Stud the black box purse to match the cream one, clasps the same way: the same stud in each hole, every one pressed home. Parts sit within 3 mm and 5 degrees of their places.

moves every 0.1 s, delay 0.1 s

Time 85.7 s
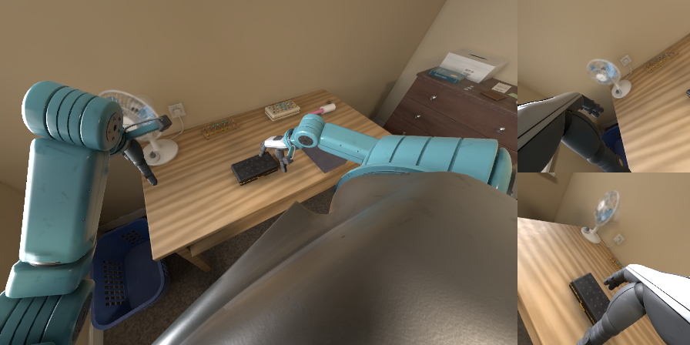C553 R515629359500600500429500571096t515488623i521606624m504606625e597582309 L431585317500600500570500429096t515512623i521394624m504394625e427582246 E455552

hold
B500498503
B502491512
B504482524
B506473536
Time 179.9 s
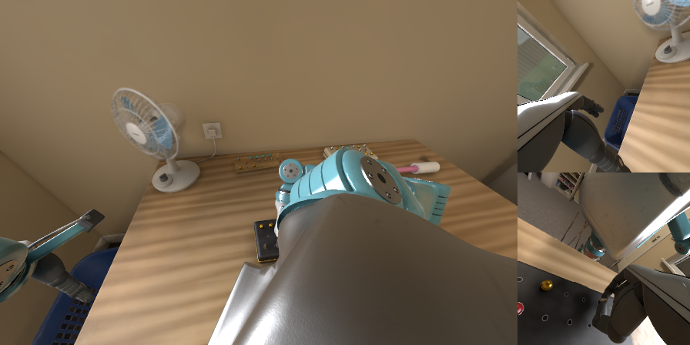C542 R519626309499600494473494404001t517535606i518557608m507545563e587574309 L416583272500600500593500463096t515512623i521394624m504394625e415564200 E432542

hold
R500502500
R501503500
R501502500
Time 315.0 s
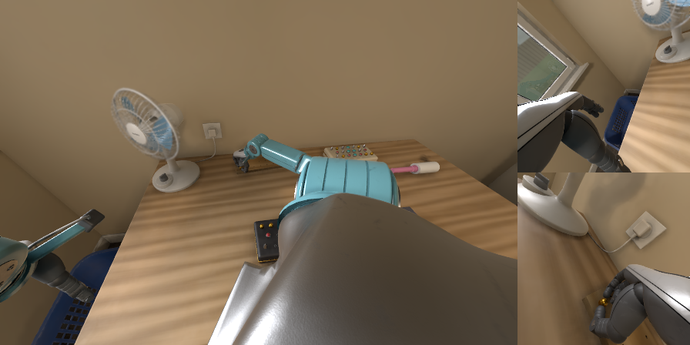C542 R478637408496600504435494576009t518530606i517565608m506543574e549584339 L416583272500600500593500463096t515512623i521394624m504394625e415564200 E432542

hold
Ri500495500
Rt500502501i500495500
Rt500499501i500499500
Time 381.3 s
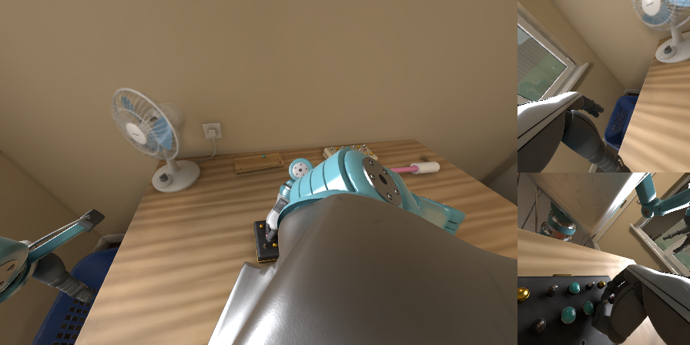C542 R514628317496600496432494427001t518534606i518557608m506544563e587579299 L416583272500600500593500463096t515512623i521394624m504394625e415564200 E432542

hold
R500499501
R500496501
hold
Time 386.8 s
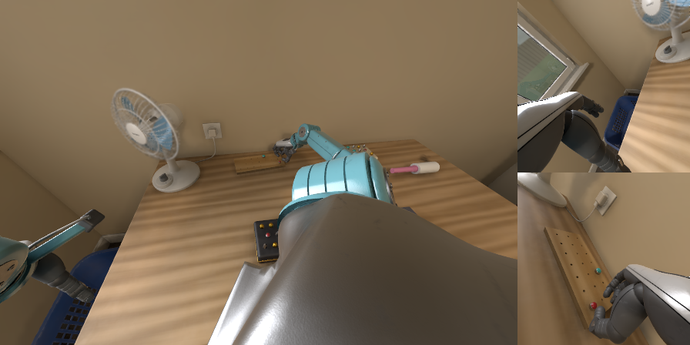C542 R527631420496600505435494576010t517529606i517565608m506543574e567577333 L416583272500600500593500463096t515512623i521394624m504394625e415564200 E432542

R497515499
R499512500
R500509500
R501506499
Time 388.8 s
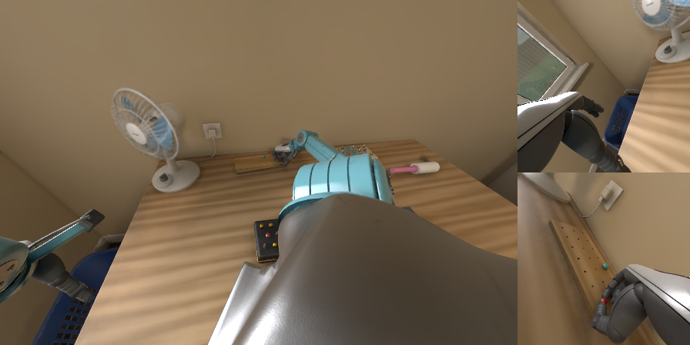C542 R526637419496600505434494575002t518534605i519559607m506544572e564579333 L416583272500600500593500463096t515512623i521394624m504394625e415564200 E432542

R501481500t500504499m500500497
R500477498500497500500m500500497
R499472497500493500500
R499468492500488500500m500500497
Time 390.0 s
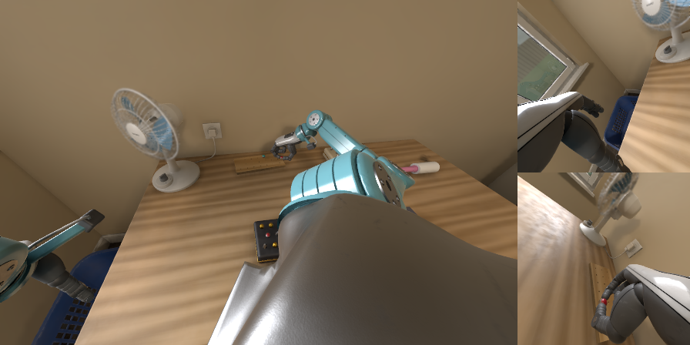C542 R524614395495600503406494535002t518534606i518558608m506544563e577575324 L416583272500600500593500463096t515512623i521394624m504394625e415564200 E432542

R493502455499481500500
R494500455499480500500
R494499455499480501500
R495499455499481501500
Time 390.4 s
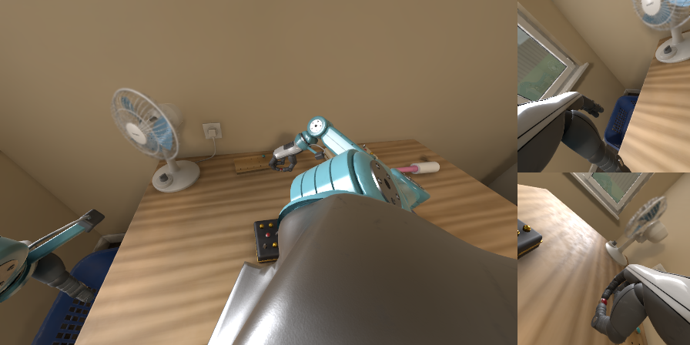C542 R521615376495600501400495507002t518534606i518558608m506545563e581577316 L416583272500600500593500463096t515512623i521394624m504394625e415564200 E432542

R495500455499481500500e509499484
R496501455499481500500e509496486
R495502456499481500500e507498487
R495503457499481500500
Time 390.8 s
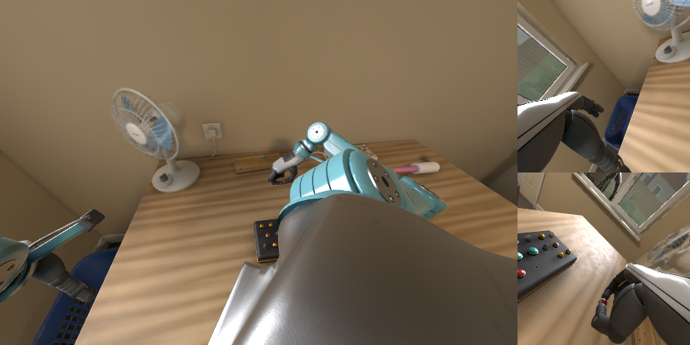C542 R520615358495600500402495480002t518534606i518558608m506545563e585577309 L416583272500600500593500463096t515512623i521394624m504394625e415564200 E432542

R496504456499481500500
R497506458499481500500
R497508464499481500500
R497509470499481500500
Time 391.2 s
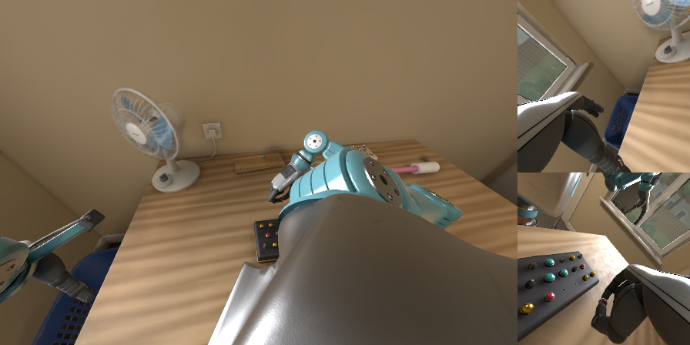C542 R518616339495600498411495454002t518534606i518558608m506545563e587577303 L416583272500600500593500463096t515512623i521394624m504394625e415564200 E432542

R496509476499481500500
R496508481499483500500
R497507485499487500500
R499505490500492500500
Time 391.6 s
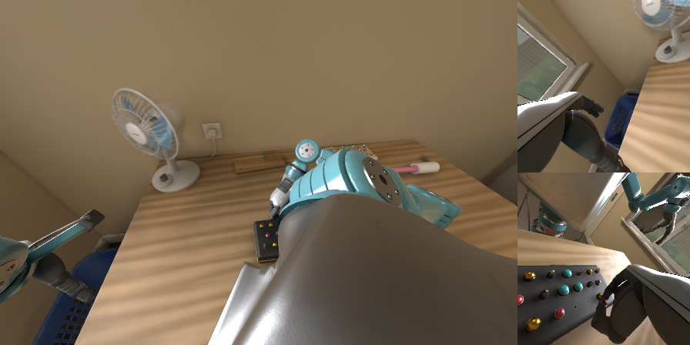C542 R517620329496600496427494432002t518534606i518558608m506545563e587577304 L416583272500600500593500463096t515512623i521394624m504394625e415564200 E432542

R500502496500496500500
R500500499
hold
hold
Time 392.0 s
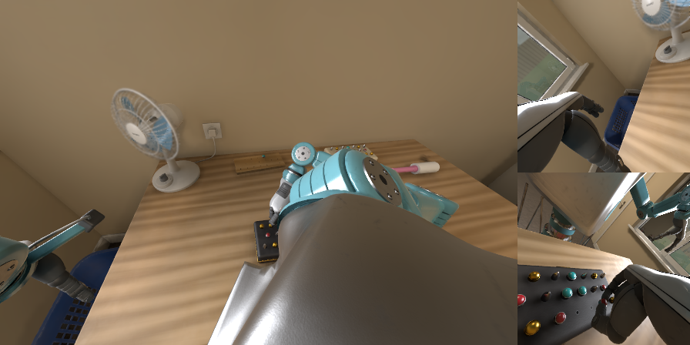C542 R516621326496600496432494427002t518534606i518558608m506545563e587577305 L416583272500600500593500463096t515512623i521394624m504394625e415564200 E432542

hold
R501504498
R501508497
R501509497
R500508499
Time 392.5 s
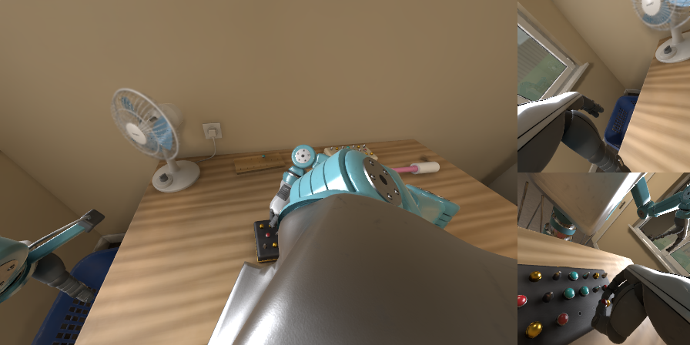C542 R517623325496600496432494427002t518534606i518558608m506545563e587577304 L416583272500600500593500463096t515512623i521394624m504394625e415564200 E432542

R500506500
R500503500
hold
hold
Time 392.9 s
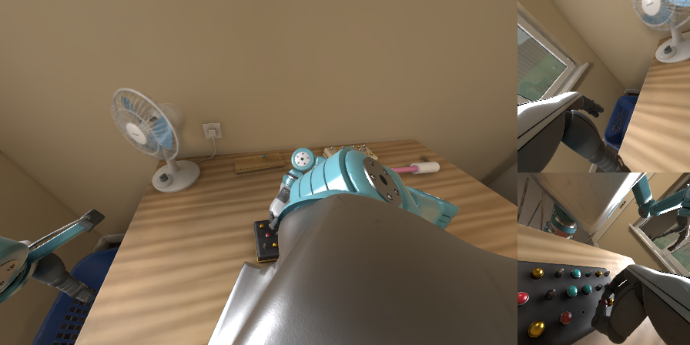C542 R517625325496600496432494427002t518534606i518558608m506545563e587578303 L416583272500600500593500463096t515512623i521394624m504394625e415564200 E432542

R500502501
R500504501
R500506501
R500506501
hold
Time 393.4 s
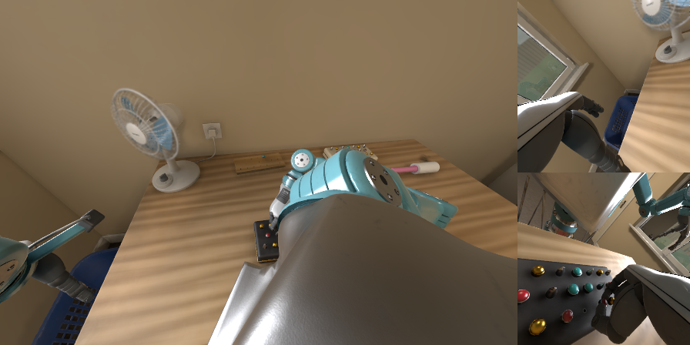C542 R517627325496600496432494427002t518534606i518558608m506545563e586578303 L416583272500600500593500463096t515512623i521394624m504394625e415564200 E432542

hold
hold
R500503500
R500505500t499504497i501494497
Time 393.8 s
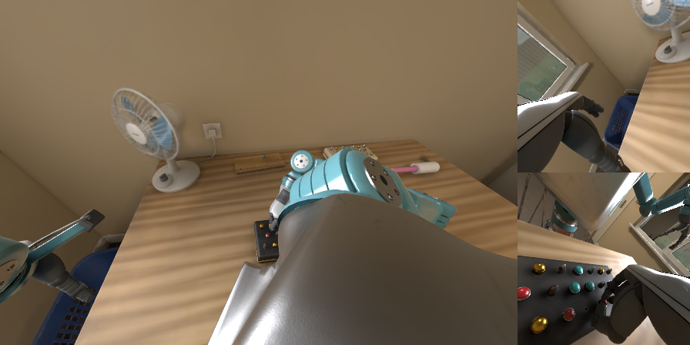C542 R517628325496600496432494427002t518534606i518558608m506545563e586579303 L416583272500600500593500463096t515512623i521394624m504394625e415564200 E432542

R499505500
R499503501
R500499501
R500497501
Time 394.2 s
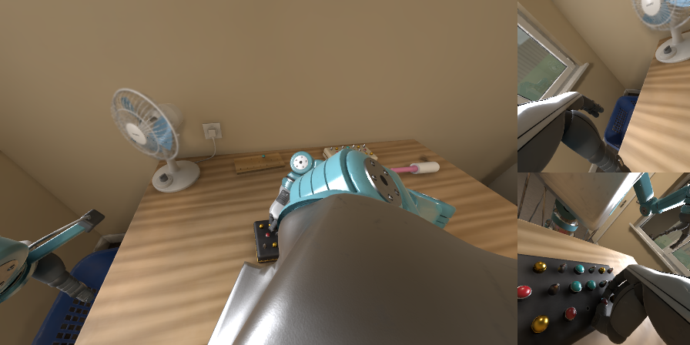C542 R517628326496600496432494427002t518534605i518558608m506545563e586579304 L416583272500600500593500463096t515512623i521394624m504394625e415565200 E432542

R500497500
R500497500
hold
hold
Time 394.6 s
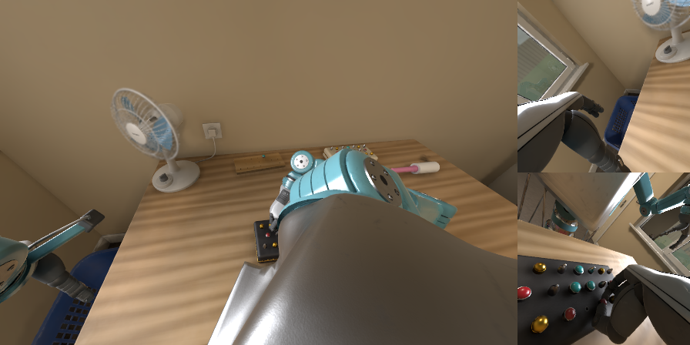C542 R517628325496600496432494427002t517534605i518558608m506545563e586579303 L416583272500600500593500463096t515512623i521394624m504394625e415564200 E432542

hold
Rt500502499i501497498
Rt501500500i500499500
Rt500499500i500501500
Rt500498500i500502500
Rt500497500i500503500
Rt500497500i500503500
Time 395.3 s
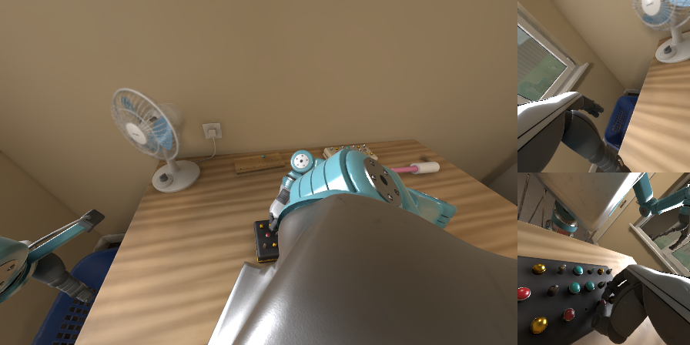C542 R517627325496600496432494427004t517533606i518560608m506545563e586579303 L416583272500600500593500463096t515512623i521394624m504394625e415564200 E432542

Rt500495500i499507499m500499504
Rm500499507
Rt500497501i499504500m500498507
Ri500501500m500500506
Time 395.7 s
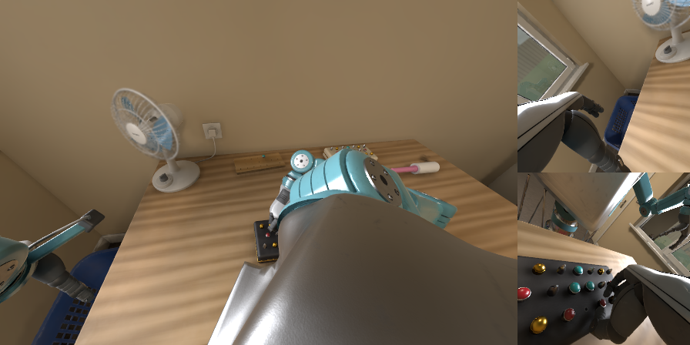C542 R517627325496600496432494427012t517528606i517567607m506543568e586579303 L416583272500600500593500463096t515512623i521394624m504394625e415564200 E432542

R500497500m500500504
R500492500m500501503
R500485501500503500500
R500478503500507500500
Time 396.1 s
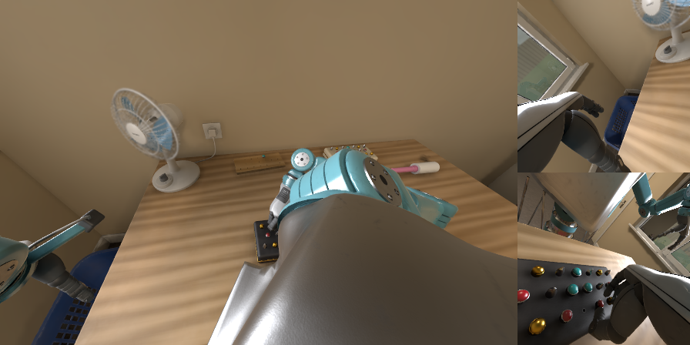C542 R517625326496600496432494427013t517527606i518567608m506543573e586578304 L416583272500600500593500463096t515512623i521394624m504394625e415564200 E432542

R499476512500512500500
R499479525500516500500
R498486537500519501500
R497493545500520500500
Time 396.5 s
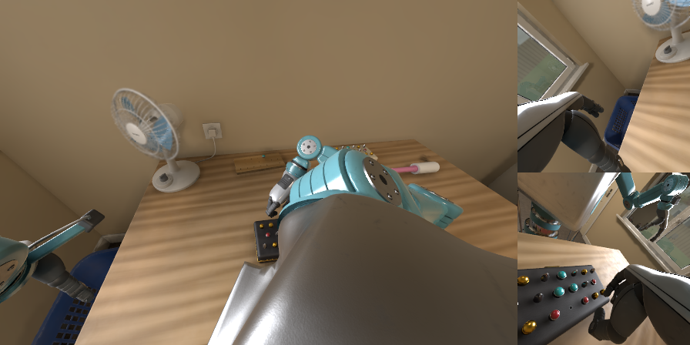C542 R516616333495600497419494441013t517527606i518567608m506544574e587577304 L416583272500600500593500463096t515512623i521394624m504394625e415564200 E432542

R496498548500519500500
R494500549500519500500
R494502549501520500500
R496503550501520500500
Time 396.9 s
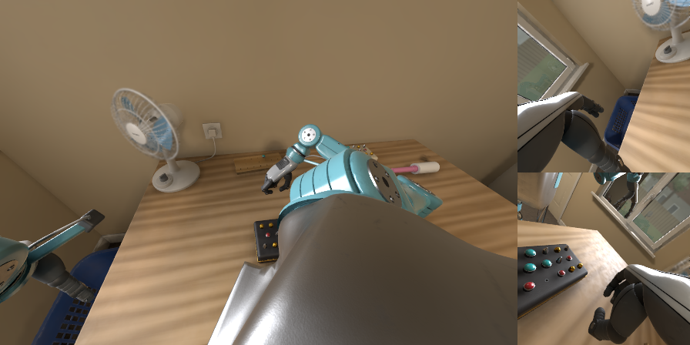C542 R514615353494600497406494467013t517527606i518567608m506544574e584578311 L416583272500600500593500463096t515512623i521394624m504394625e415564200 E432542

R497502551501520500500
R496501550501520500500
R496500549501519500500e489494521
R497500549501519500500
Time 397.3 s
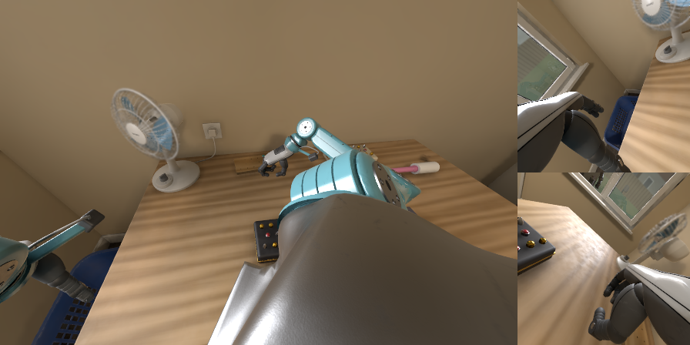C542 R512616374494600499400494495013t517527606i518567608m506544574e578578319 L416583272500600500593500463096t515512623i521394624m504394625e415564200 E432542

R497500550501520499500
R495499550501520499500
R495500550501520499500
R496502550501520500500
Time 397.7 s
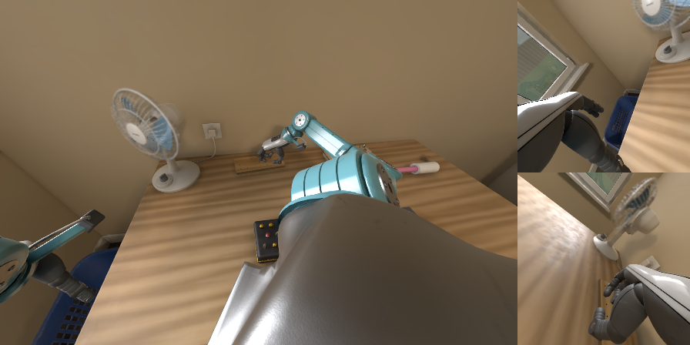C542 R511615395494600500403494523013t517527606i518567608m506544574e572575329 L416584272500600500593500463096t515512623i521394624m504394625e415565200 E432542

R496506550501519500500
R495511549501519500500
R495517546501520499500
R497523541501520499500
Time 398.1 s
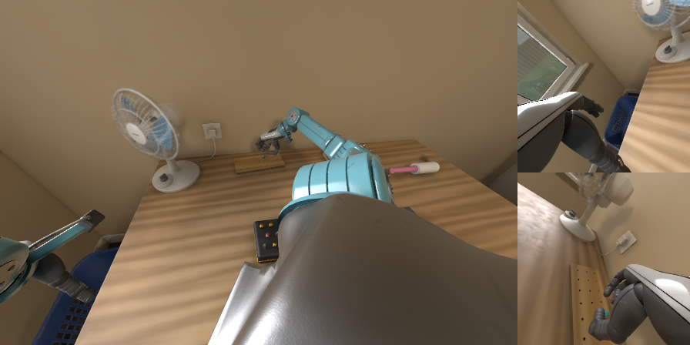C542 R509618415494600502413494549013t517527606i518567608m506544574e563571339 L416584272500600500593500463096t515512623i521394624m504394625e415565200 E432542

R499524534502520499500
R499523527502520499500
R498519519501517500500e487500506
R498516513501513500500
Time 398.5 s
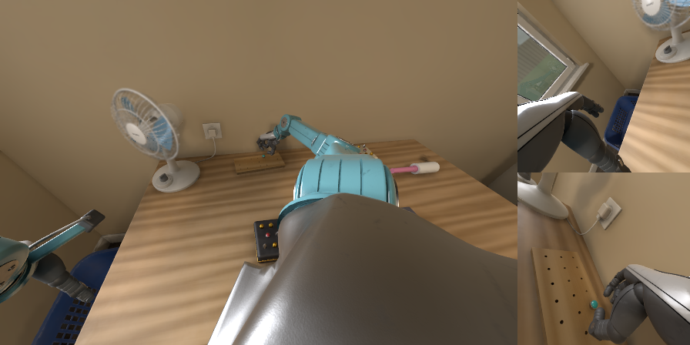C542 R508628429496600504430494572013t517527606i518567608m506544574e553570345 L416584272500600500593500463096t515512623i521394624m504394625e415564200 E432542

R499511508501509500500
hold
hold
R500501499
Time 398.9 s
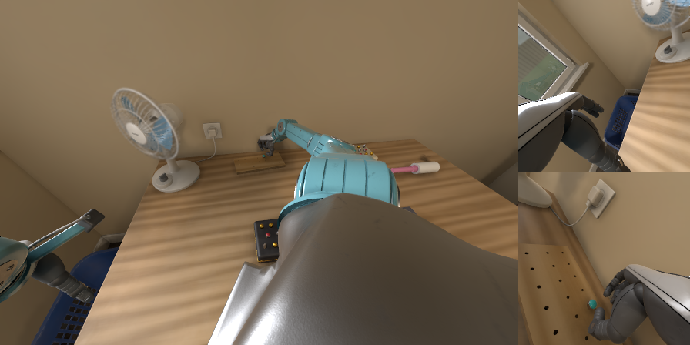C542 R508631432496600505439494579013t517527606i518567608m506544574e550570346 L416583272500600500593500463096t515512623i521394624m504394625e415564200 E432542

hold
hold
hold
R497506499
R494512498
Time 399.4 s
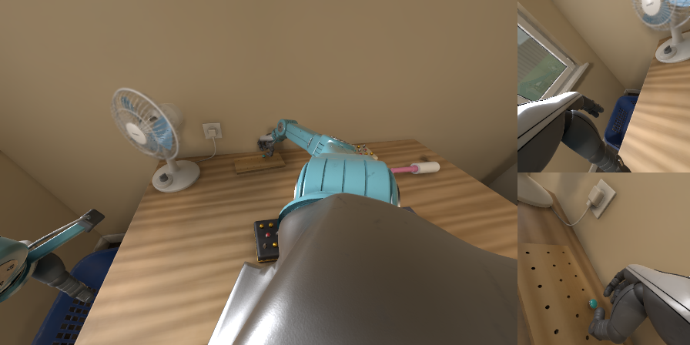C542 R508631432496600505438494578013t517527606i518567608m506544574e550570346 L416583272500600500593500463096t515512623i521394624m504394625e415564200 E432542

R495515498
R497513499
R499510499
R499507500
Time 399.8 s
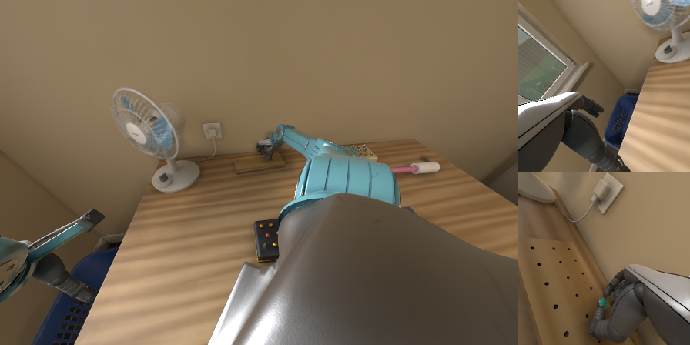C542 R506637431496600505438494578013t517527606i518567608m506544574e548573346 L416583272500600500593500463096t515512623i521394624m504394625e415564200 E432542

hold
hold
hold
R501504500
R502504501
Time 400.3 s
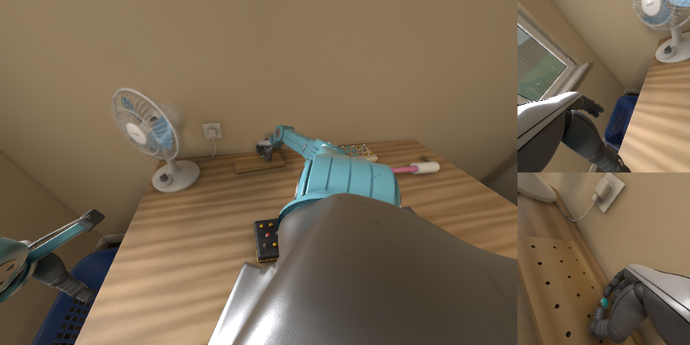C542 R506637431496600505438494578013t517527606i518567608m506544574e547574346 L416583272500600500593500463096t515512623i521394624m504394625e415564200 E432542

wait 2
Rt500499502
hold
Rt499499502
Rt499504501i500495500
Rt500505500
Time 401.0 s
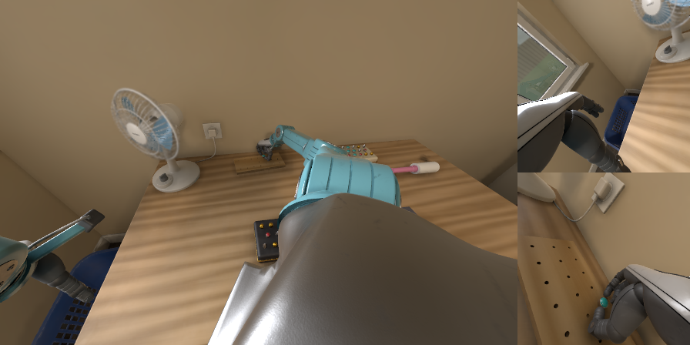C542 R506637431496600505438494578013t518527606i518567608m506544574e546574346 L416583272500600500593500463096t515512623i521394624m504394625e415564200 E432542

Ri500495500
Ri500495500
Rt500500501i501495500
Rt500498500i500499499
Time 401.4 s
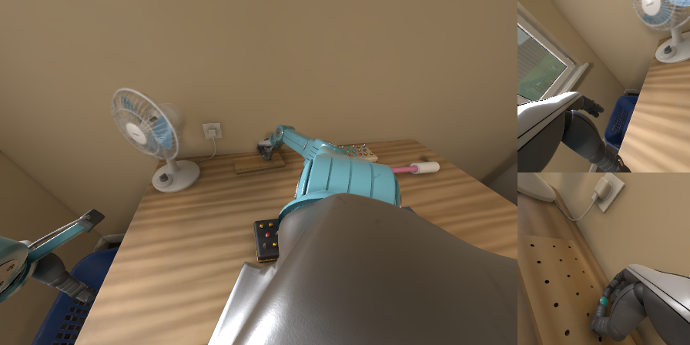C542 R506637431496600505438494578006t518531605i518562608m506544574e546574346 L416583272500600500593500463096t515512623i521394624m504394625e415564200 E432542

Rt500501499i501498498m500500498
Rt500503499i500497498m500500497
R501500500m500500497
R501495500t501504500i501495498m500500497
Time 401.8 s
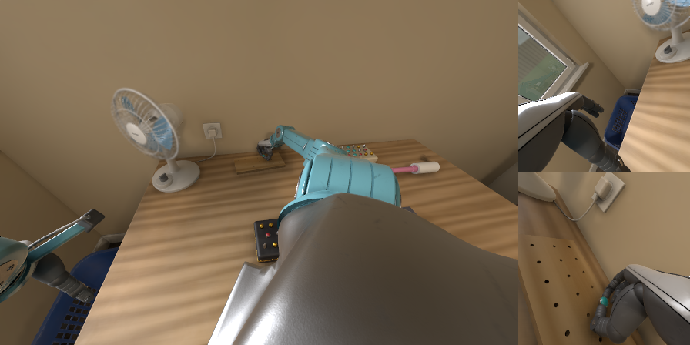C542 R506637431496600505438494578006t518531605i518561607m507544572e546574346 L416583272500600500593500463096t515512623i521394624m504394625e415564200 E432542

R500487500i501494498m500500497
R500479500t500504499m500500497
R500473497500498500500t500505498i501494498m500500497
R499468494500493500500
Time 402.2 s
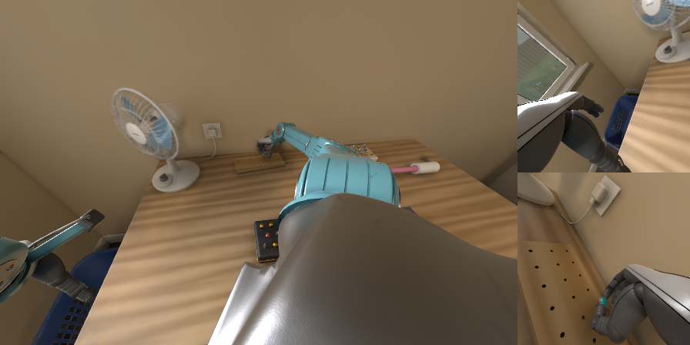C542 R506633431496600505438494578005t518532606i518560608m507544568e549571346 L416583272500600500593500463096t515512623i521394624m504394625e415564200 E432542

R500466485500488500500m500500497
R502467474500484500500
R505475464499482500500
R508485459499481500500m500501498
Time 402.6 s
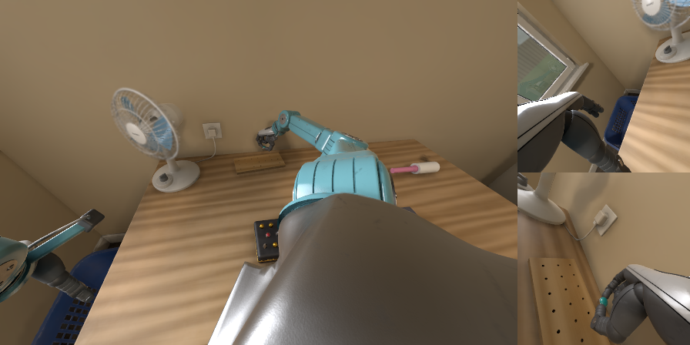C542 R506619425495600505427493568005t518532606i518560608m507544565e558567344 L416583272500600500593500463096t515512623i521394624m504394625e415564200 E432542

R510494457499481500500
R510497456499480500500
R509499454499480500500
R508501453499481500500
